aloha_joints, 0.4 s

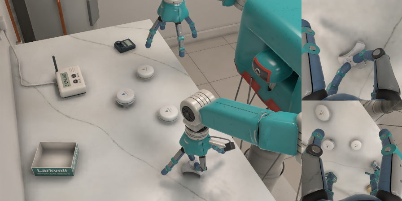R joints 97 43 -49 98 107 -115 -8, 401 -121 252, 0 0 -100, 0 100 0, 126, tips 0 -73 123, 72 0 123, 0 72 123, -72 0 123. L joints 103 48 -101 104 -76 69 163, 438 156 24, -1 5 -100, -4 100 5, 10, tips 0 12 111, 92 0 113, 0 -12 110, -92 0 113. Torso joints 429. Camera 741 640 811, -24 -67 -70, -94 34 0
[1.797, 0.838, -1.764, 1.817, -1.334, 1.208, 2.850, 0.08, 0.000, 0.012, 0.111, 0.092, 0.000, 0.113, 0.000, -0.012, 0.110, -0.092, 0.000, 0.113, 1.692, 0.751, -0.848, 1.708, 1.873, -2.011, -0.148, 1.00, 0.000, -0.073, 0.123, 0.072, 0.000, 0.123, 0.000, 0.072, 0.123, -0.072, 0.000, 0.123, 0.429]

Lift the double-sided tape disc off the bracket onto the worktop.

[1.790, 0.861, -1.759, 1.826, -1.330, 1.198, 2.834, 0.24, 0.000, 0.020, 0.111, 0.096, 0.000, 0.108, 0.000, -0.024, 0.113, -0.096, 0.000, 0.109, 1.692, 0.752, -0.848, 1.708, 1.873, -2.011, -0.148, 1.00, 0.000, -0.073, 0.123, 0.072, 0.000, 0.123, 0.000, 0.072, 0.123, -0.072, 0.000, 0.123, 0.429]
